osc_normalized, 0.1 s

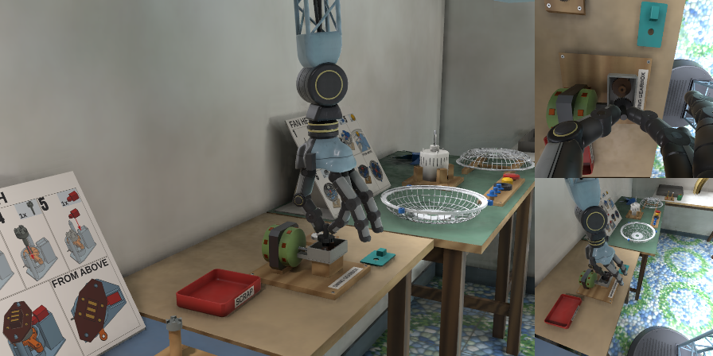R 508 -208 120, -4 -1 -100, -100 -2 4, 6, tips 0 -17 175, 30 95 176, 0 13 178, -30 94 176. Camera -22 808 480, 54 -81 -23, -84 -55 -2

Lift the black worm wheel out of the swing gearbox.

[-0.001, -0.001, 0.014, 0.000, 0.000, 0.000, 1.00, 0.000, 0.000, 0.000, 0.000, 0.000, 0.000, 0.000, 0.000, 0.000, 0.000, 0.000, 0.000]
